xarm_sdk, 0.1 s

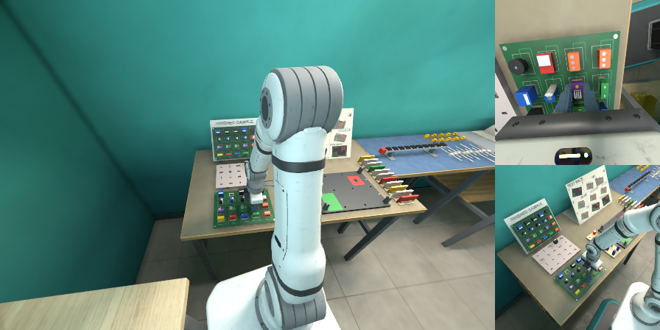R 410 -28 834, 0 0 -100, -98 18 0, 19. Camera 4 126 1469, 71 -21 -67, -29 -96 0
arm.set_servo_cartesian([410.3, -27.6, 833.7, -179.9, 0.0, -100.3])
arm.set_gripper_position(145)

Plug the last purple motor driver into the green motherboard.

arm.set_servo_cartesian([410.4, -27.6, 834.5, -179.8, 0.0, -100.3])
arm.set_gripper_position(261)
